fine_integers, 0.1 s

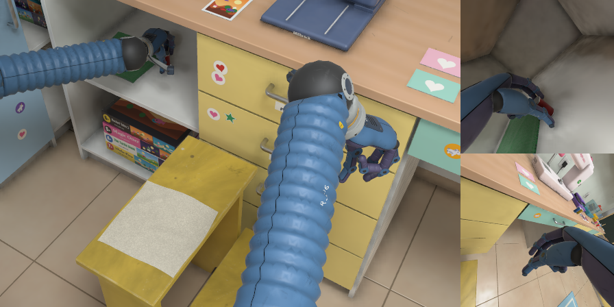R 824 144 738, 0 0 -100, 100 0 0, 26, tips 15 21 145, 24 62 142, 6 62 142, -9 31 71. L 610 893 434, 21 36 -91, -46 -78 -42, 45, tips 15 -11 144, 23 -71 142, 6 -71 142, -9 -32 71. Camera 457 -385 1448, 18 65 -74, 97 -24 3
82431,14411,73849,22197,22187,0,2614,1536,2094,14466,2364,6206,14211,613,6211,14199,-854,3142,7091,61049,89299,43448,-26256,7110,-1563,4470,1499,-1135,14419,2335,-7104,14201,614,-7106,14157,-877,-3178,7075

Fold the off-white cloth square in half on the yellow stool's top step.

82420,14409,73864,22192,22204,5,2593,1522,2088,14461,2370,6224,14216,611,6223,14199,-853,3142,7102,61654,88629,44728,-26255,7109,-1565,4467,1500,-1163,14357,2330,-7096,14202,612,-7099,14162,-870,-3197,7014
